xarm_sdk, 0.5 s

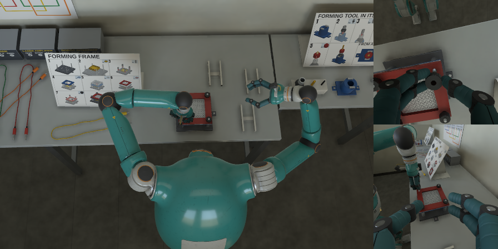R 399 -217 322, 23 86 -45, 97 -24 4, 40, tips 0 -29 146, 12 28 146, -12 28 146. L 367 67 129, 5 0 -100, 25 97 2, 17, tips 0 16 145, 12 -17 146, -12 -19 146. Base. Camera -236 134 1784, 32 -5 -94, -4 -100 4
right.set_servo_cartesian([399.5, -216.6, 321.5, 174.7, -63.0, 81.0])
right.set_gripper_position(272)
right.move_thumb(0.0, -29.4, 145.8)
right.move_index(11.5, 28.3, 146.2)
right.move_middle(-11.5, 27.9, 146.3)
left.set_servo_cartesian([366.8, 67.2, 128.8, 179.1, 2.5, 165.6])
left.set_gripper_position(114)
left.move_thumb(0.0, 16.2, 144.7)
left.move_index(11.5, -16.8, 146.3)
left.move_middle(-11.5, -18.8, 146.0)
base.move(0.0, 0.0, 0.0)

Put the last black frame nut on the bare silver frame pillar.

right.set_servo_cartesian([399.4, -216.6, 321.5, 174.7, -63.0, 81.0])
right.move_thumb(0.0, -29.2, 145.8)
right.move_index(11.5, 27.7, 146.2)
right.move_middle(-11.5, 28.1, 146.3)
left.set_servo_cartesian([366.2, 69.0, 117.0, 178.3, 5.3, 165.6])
left.set_gripper_position(13)
left.move_thumb(0.0, -2.7, 136.6)
left.move_index(11.5, -0.3, 140.2)
left.move_middle(-11.5, -4.7, 141.1)
base.move(0.0, -0.1, 0.0)
